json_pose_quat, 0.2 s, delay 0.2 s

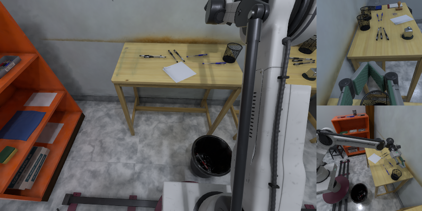R 902 -252 979, 17 -91 -38, -98 -18 0, 0. Base. Camera 55 204 1300, 61 3 -79, 5 -100 0
{"arm": {"position": [0.902, -0.252, 0.979], "rotation": [0.355, 0.638, -0.533, 0.428], "gripper": 0.000}, "base": [0.000, 0.000, 0.000]}

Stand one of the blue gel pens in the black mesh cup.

{"arm": {"position": [0.900, -0.250, 0.977], "rotation": [0.350, 0.644, -0.535, 0.420], "gripper": 0.033}}
